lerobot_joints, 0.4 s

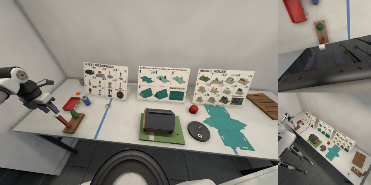R joints -90 99 81 90 81 98 16, 629 382 231, 0 0 -100, -30 -95 0, 46. Torso joints 676. Base. Camera 250 -17 651, 70 -15 -70, -21 -98 0
{"j1.pos": -90.4, "j2.pos": 98.6, "j3.pos": 81.2, "j4.pos": 90.3, "j5.pos": 81.2, "j6.pos": 98.5, "j7.pos": 16.1, "grip.pos": 42, "t1.pos": 675.9, "forward.pos": 0.0, "left.pos": 0.0, "turn_left.pos": 0.0}

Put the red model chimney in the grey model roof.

{"j1.pos": -89.6, "j2.pos": 97.1, "j3.pos": 82.9, "j4.pos": 89.3, "j5.pos": 82.9, "j6.pos": 97.0, "j7.pos": 17.3, "grip.pos": 35, "t1.pos": 675.9, "forward.pos": 0.0, "left.pos": -0.2, "turn_left.pos": 0.0}
